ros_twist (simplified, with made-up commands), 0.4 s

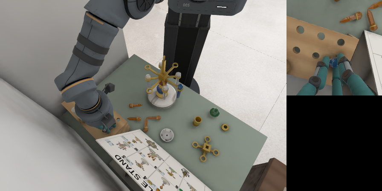R 625 -250 110, 0 0 -100, -51 86 0, 21. Base. Camera 792 -32 706, -48 -17 -86, -21 97 -7

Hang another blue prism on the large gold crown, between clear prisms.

twist: {linear: {x: 0.000, y: 0.000, z: 0.033}, angular: {x: 0.00, y: 0.00, z: 0.00}}
gripper: {position: 0.016}
cmd_vel: {linear: {x: 0.000, y: 0.000}, angular: {z: 0.000}}
